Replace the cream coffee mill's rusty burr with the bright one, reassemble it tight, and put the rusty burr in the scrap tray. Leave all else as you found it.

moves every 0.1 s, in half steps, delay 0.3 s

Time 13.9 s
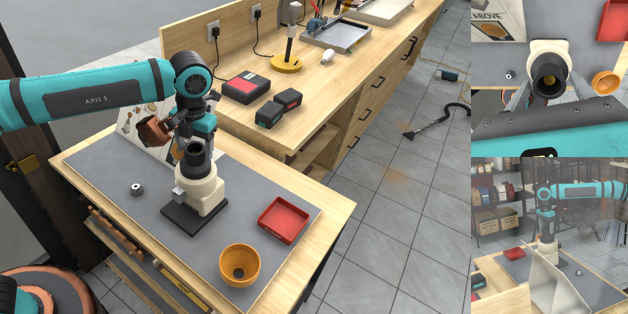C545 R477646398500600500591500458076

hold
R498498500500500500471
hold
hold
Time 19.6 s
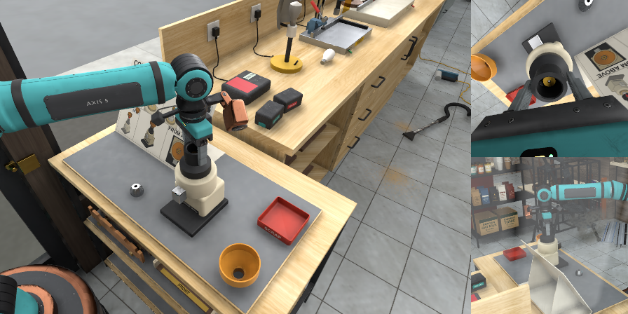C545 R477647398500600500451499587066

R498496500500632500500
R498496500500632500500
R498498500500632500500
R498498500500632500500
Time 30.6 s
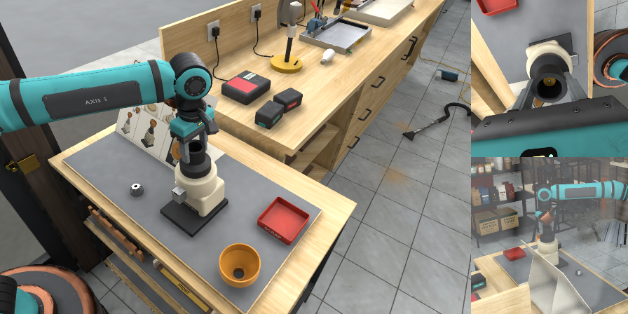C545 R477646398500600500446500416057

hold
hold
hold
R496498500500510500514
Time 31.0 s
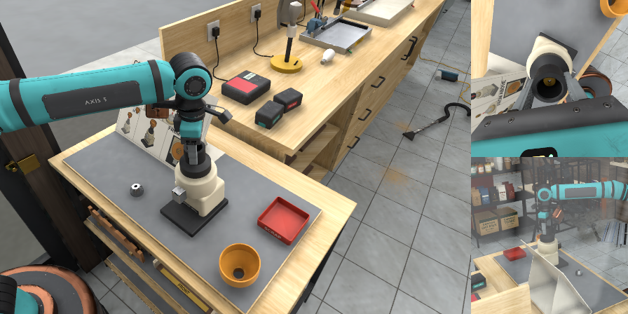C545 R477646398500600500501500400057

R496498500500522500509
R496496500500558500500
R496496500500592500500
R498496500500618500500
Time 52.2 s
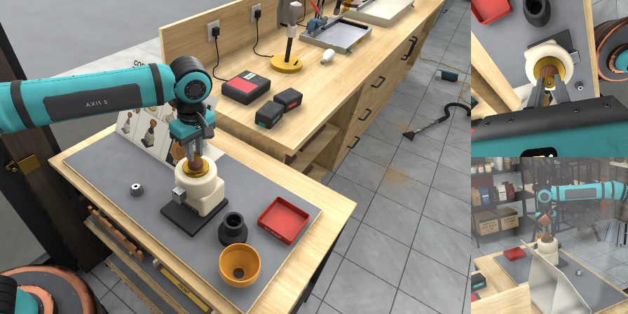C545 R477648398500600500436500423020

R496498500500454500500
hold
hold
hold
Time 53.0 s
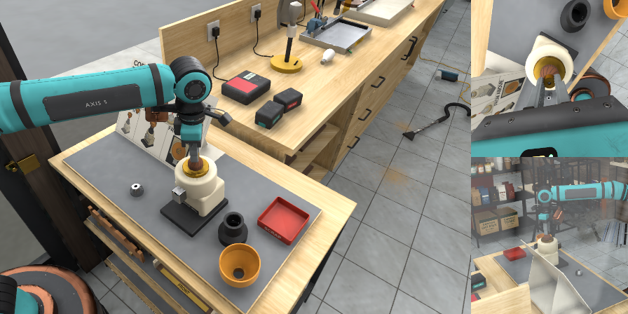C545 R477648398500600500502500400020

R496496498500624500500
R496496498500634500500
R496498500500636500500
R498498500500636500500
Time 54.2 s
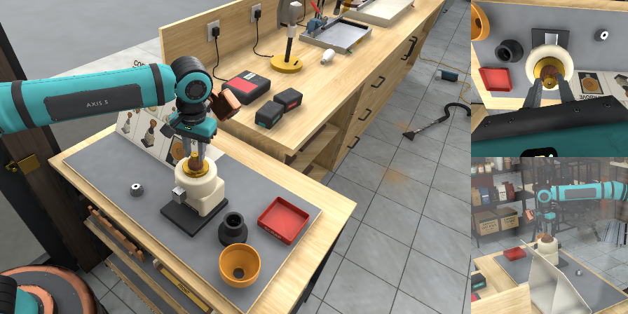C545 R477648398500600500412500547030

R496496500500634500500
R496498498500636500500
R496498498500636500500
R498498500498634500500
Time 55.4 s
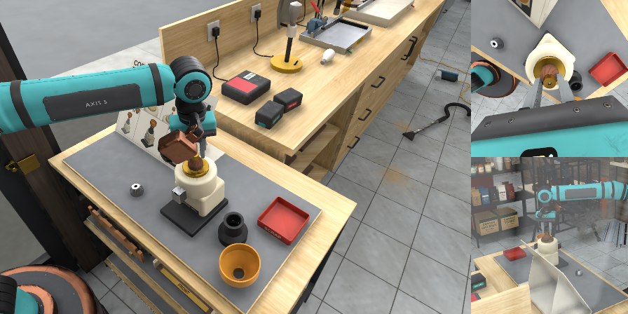C545 R477648398500600500599500514030

R498498500502588500500
R498498500502544500500
R498498498500514502500
hold
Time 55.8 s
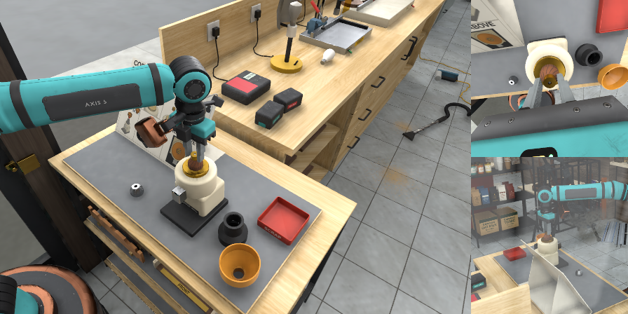C545 R477648398501600500579500439030

hold
R496496500500490500481
R496496500500476498500
R496496500500440498500
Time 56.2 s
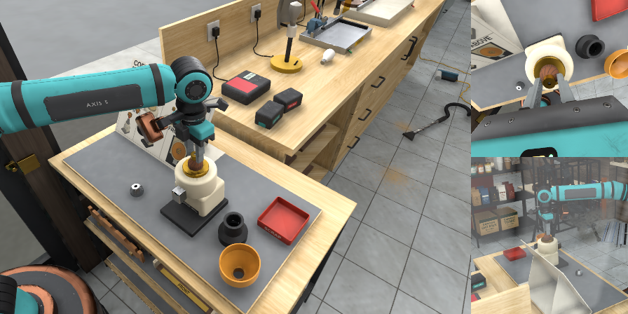C545 R477649398500600500571500430030

R498496500500402500500
R498498500500376500500
R498498500500368500500
R496498500500366500500
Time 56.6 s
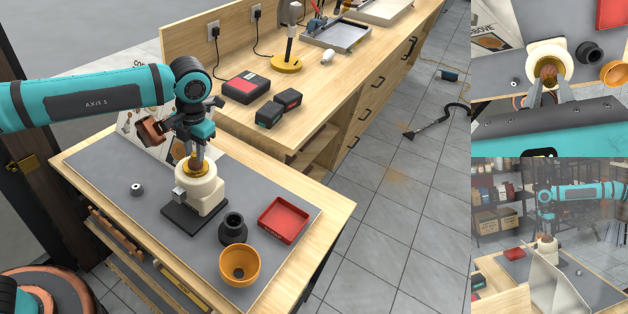C545 R477648398500600500585500448030

R496498500500366500500
R496498500500364500500
R496498500500364500500
R496498500500364500500
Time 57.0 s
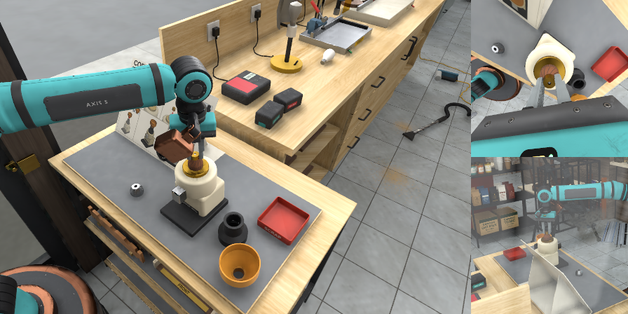C545 R477648398500600500597500526022

R496498500500366500500
R496498500500366500500
R496498500500366500500
R496498500500364500500
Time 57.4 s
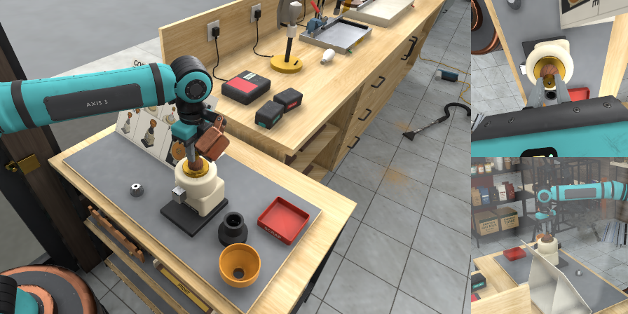C545 R477648398500600500546500589022

R496498500500364500500
R496498500500364500500
R496498500500366500500
R496498500500366500500
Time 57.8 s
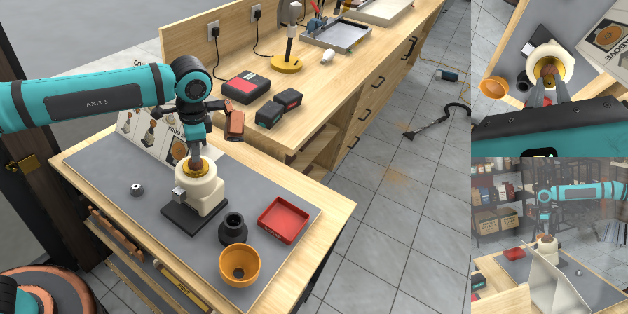C545 R477648398500600500465500594022

R496498500500366500500
R496498500500364500500
R496498500500364500500
R496498498500364500500
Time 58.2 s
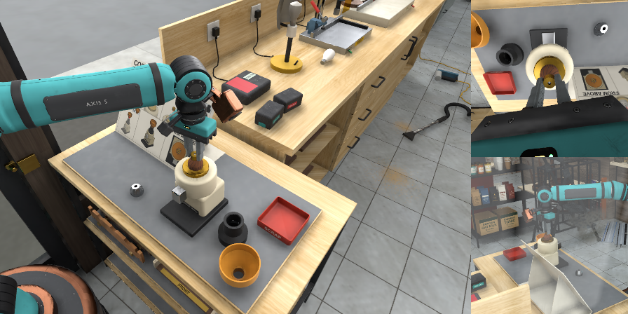C545 R477648398500600500407500537022

R496498498500366500500
R496498500500366500500
R496498500500366500500
R496498500500364500500
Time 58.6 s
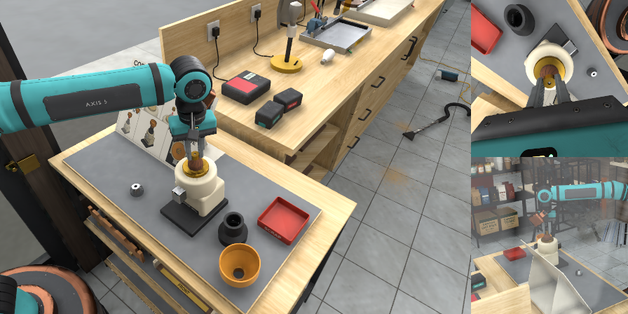C545 R477648398500600500410500456022

R496498500500372500500
R496498500500410500500
hold
hold
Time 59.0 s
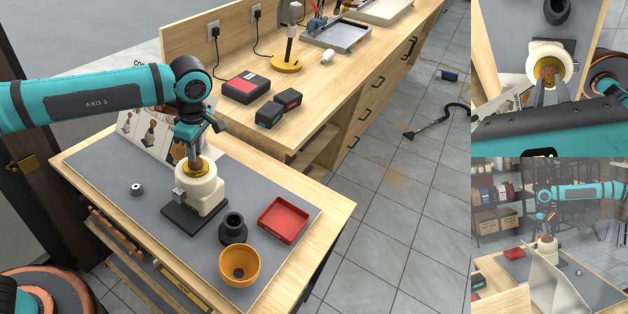C545 R477648398500600500472500404022

R498498500500498500500
hold
hold
R496498500500508500515
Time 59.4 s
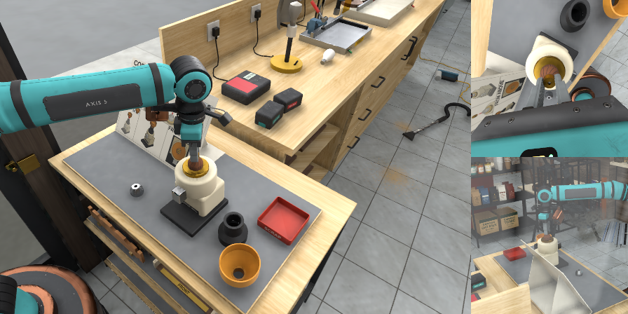C545 R477648398500600500501500400022

R496498500500522500508
R496498500500560500500
R498496498500598500500
R498496498500624500500
R498498498500634500500
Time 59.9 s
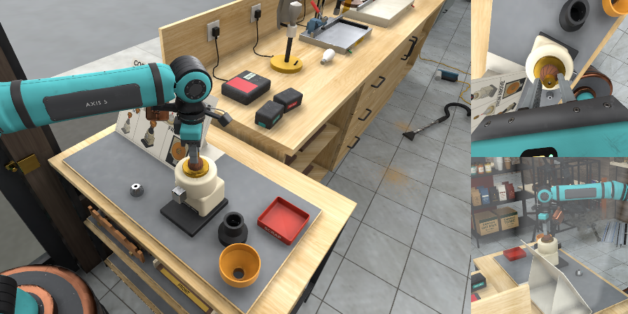C545 R477648398500600500497500400030

R498498500500636498500
R496498500500636498500
R496496500500634498500
R496496498500634498500
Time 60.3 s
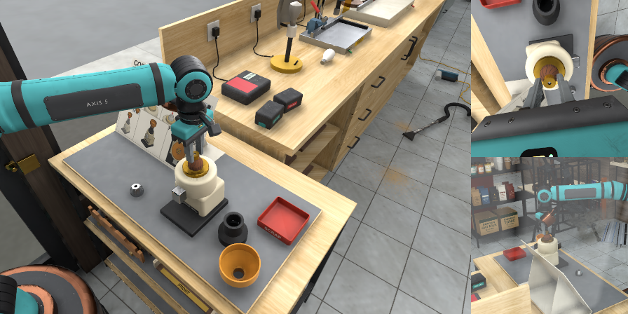C545 R477648398500600500435500424030

R498496498500636498500
R498496500500636500500
R498498500500636500500
R496498500500634498500
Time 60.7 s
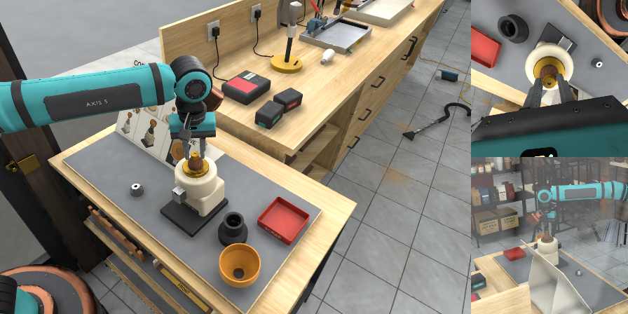C545 R477648398500600500400500497030

R496498500500634498500
R496496500500634498500
R498496500500636500500
R498498498500636500500
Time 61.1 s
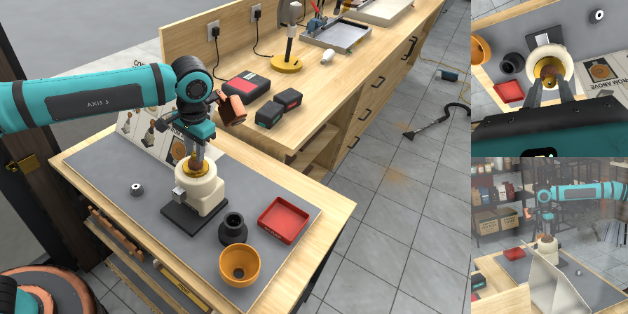C545 R477648398500600500431500572030

R498496498500636500500
R496496500500634500500
R496496500498634500500
R498498500498634500500
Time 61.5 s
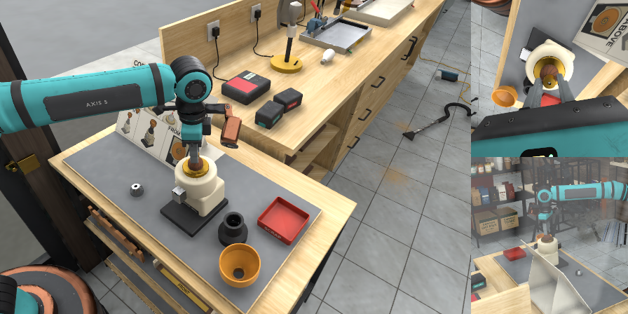C545 R477648398500600501507499600030

R498498500500634500500
R498498500500636500500
R496496500500636500500
R498496500500636500500
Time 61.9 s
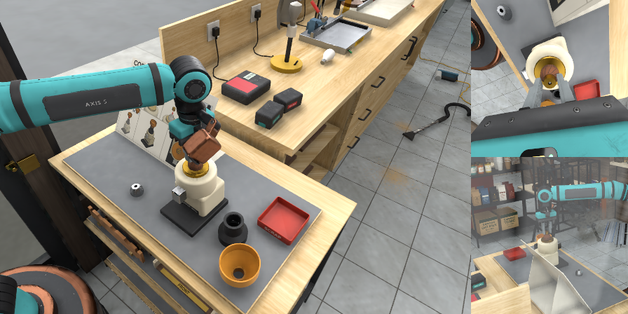C545 R477648398500600500579500562030

R498498498502634500500
R498498498502626500500
R496498498502588502500
R496496500500544502500
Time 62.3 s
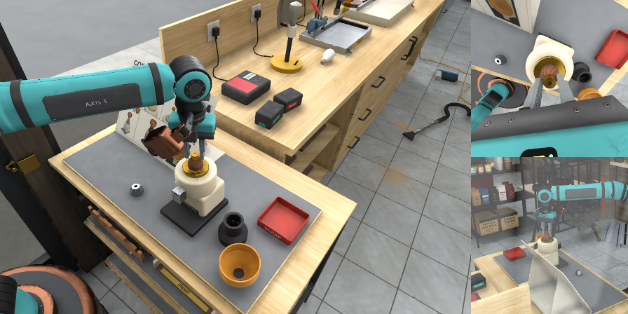C545 R477648398501600500599499483030

hold
R498496500500502500500
hold
hold
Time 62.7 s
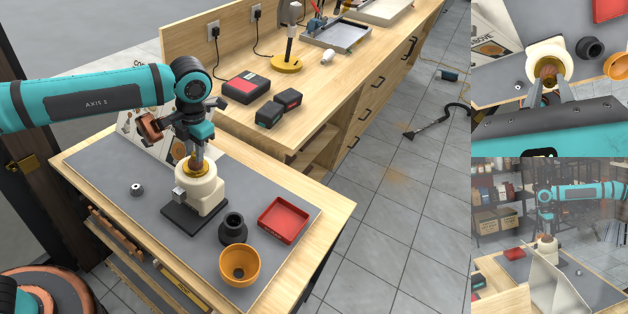C545 R477648398500600500572500431030

R496498500500492500482
R496498500500478500500
R496498500500440500500
R496498500500402500500
R496498498500376500500
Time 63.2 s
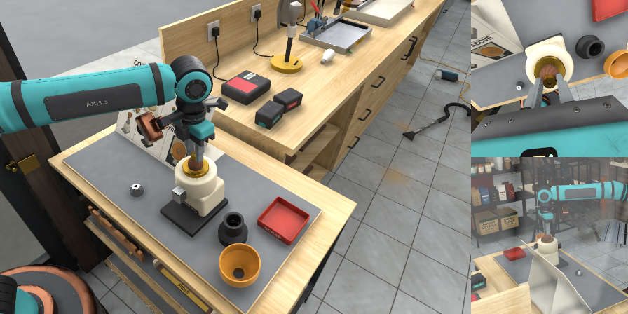C545 R477648398500600500572500431022

R496498498500366500500
R496498498500364500500
R496498498500364500500
R496498500500364500500
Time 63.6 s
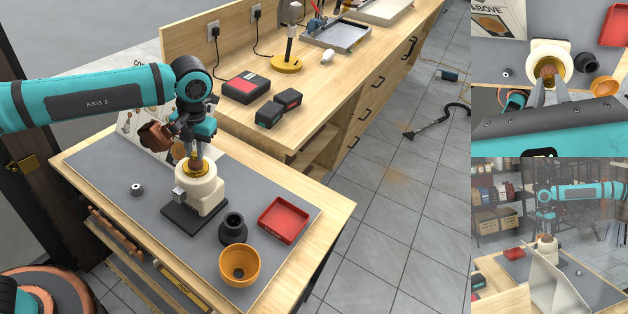C545 R477648398500600500596500474022

R496498500500364500500
R496498500500364500500
R496498498500364500500
R498498498500364500500
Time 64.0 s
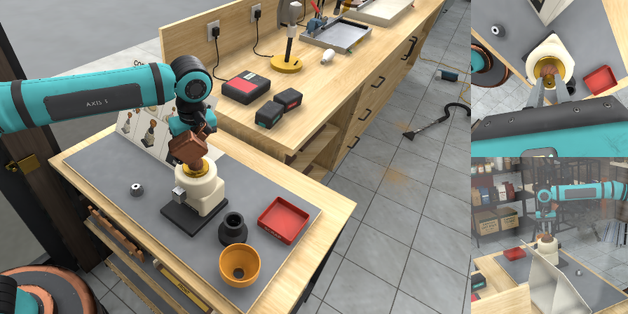C545 R477648398500600500584500554022

R498498498500364500500
R498498498500364500500
R496498500500364500500
R496498500500366500500
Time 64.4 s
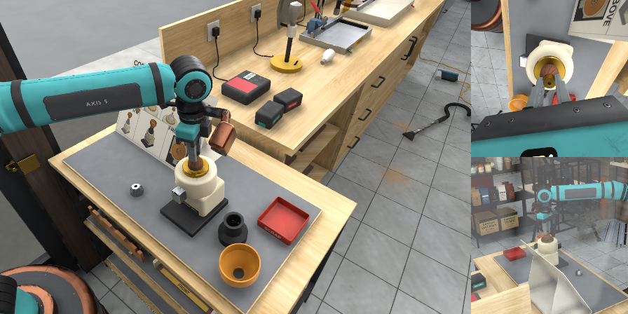C545 R477648398500600500516500599022

R496498500500366500500
R498498500500366500500
R498498498500364500500
R498498498500364500500
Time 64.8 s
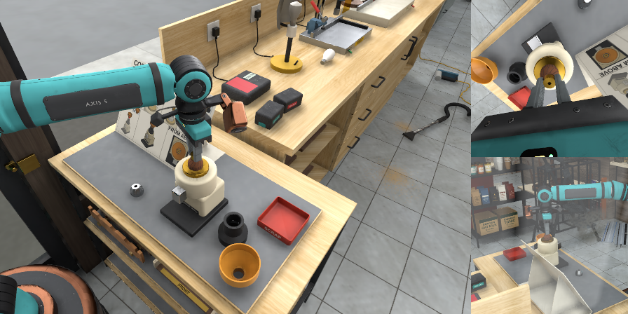C545 R477648398500600500438500578022

R498498500500364500500
R496498500500366500500
R496498500500366500500
R496498500500366500500
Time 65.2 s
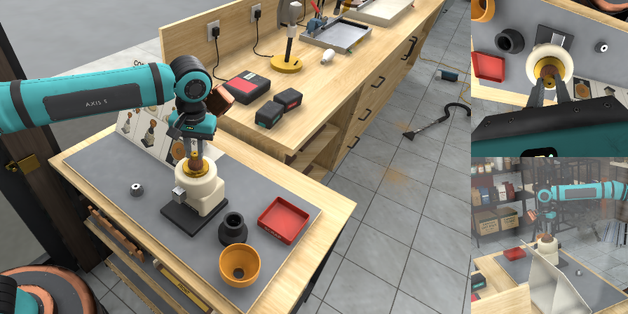C545 R477648398500600500400500506022

R496498500500364500500
R496498500500364500500
R496498500500372500500
R496498500500412500500
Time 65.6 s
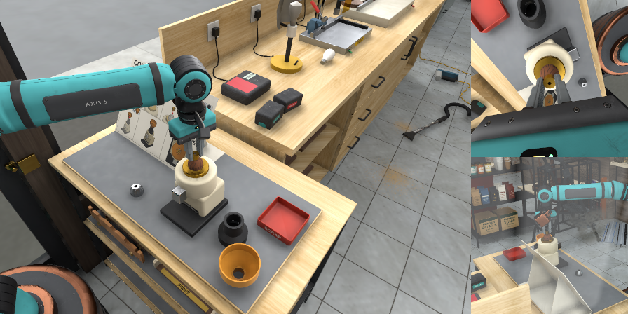C545 R477648398500600500428500431022

R496498500500456500500
hold
hold
R496498500500500500500
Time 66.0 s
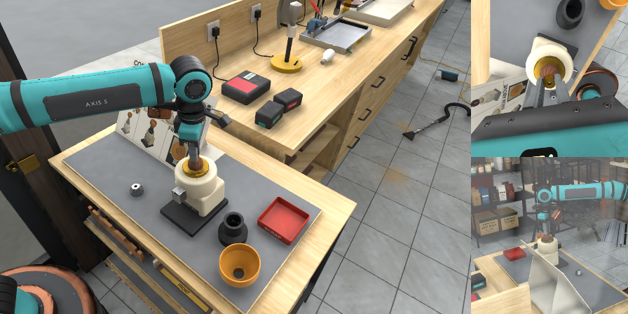C545 R477648398500600500496500400022

R496498500500502500514
R496498500500508500508
R496498500500522500500
R498496498500560500500
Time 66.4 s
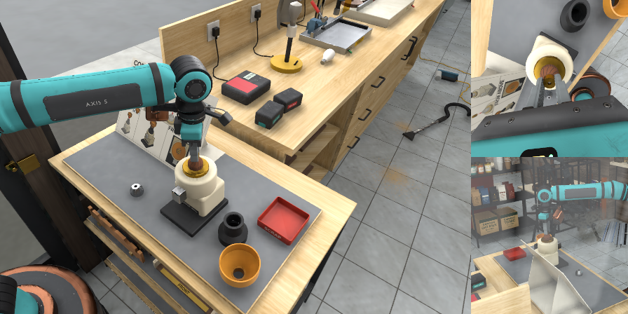C545 R477648398500600500502500400022

R498496498500598500500
R498496498500624500500
R498498500500634498500
R498498500500636498500
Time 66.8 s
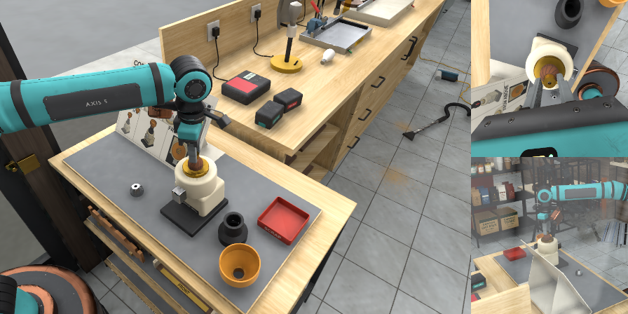C545 R477648398500600500480500402030

R496498500500636498500
R496496498500634498500
R496496498500634498500
R498496500500634498500
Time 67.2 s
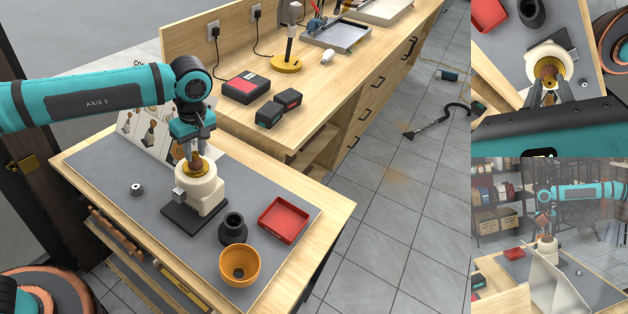C545 R477648398500600500415500448030

R498498500502636500500
R498498500502636500500
R496498498500636498500
R496496500498634498500
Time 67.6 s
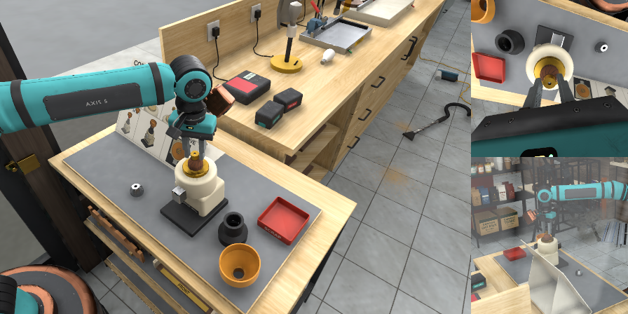C545 R477648398500600500404500528030

R496496500498634500500
R498496500500634500500
R498498498500636500500
R496496500500636500500
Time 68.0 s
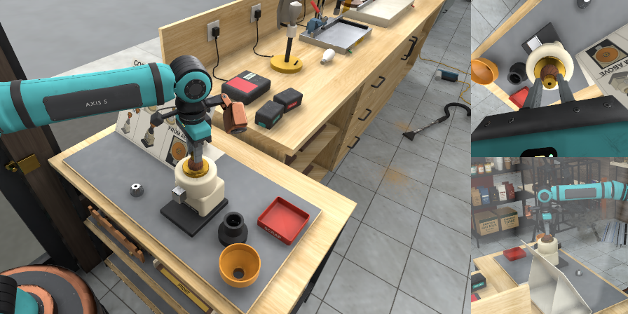C545 R477648398500600500456500590030

R496496500500636500500
R498498500500634500500
R498498500498634500500
R498498500498634500500
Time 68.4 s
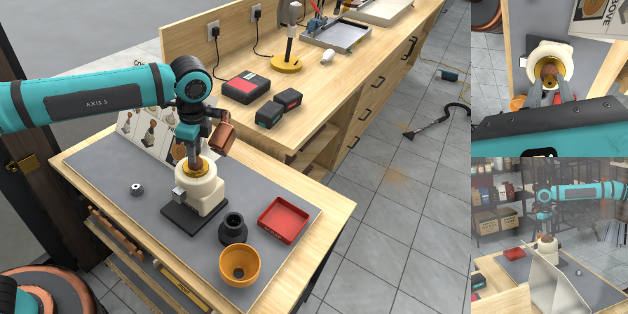C545 R477648398500600500538500593030

R496496500500636500500
R496496498500636500500
R498496498500634500500
R498498500500634500500
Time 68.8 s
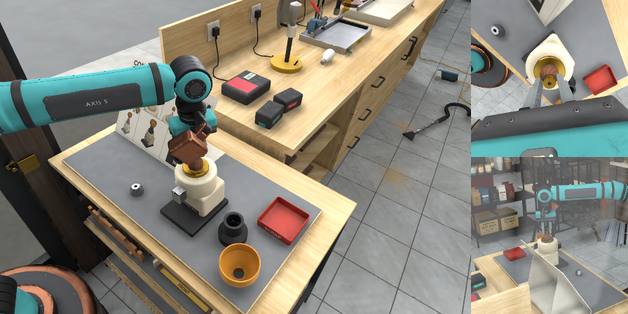C545 R477648398500600500594500535030

R498498500502628500500
R496498500502590500500
hold
hold
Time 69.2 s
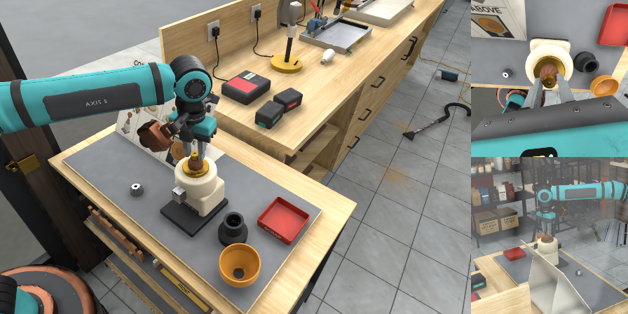C545 R477648398500600500589500454030

hold
hold
R498496498500492500482
R498496498500478500500
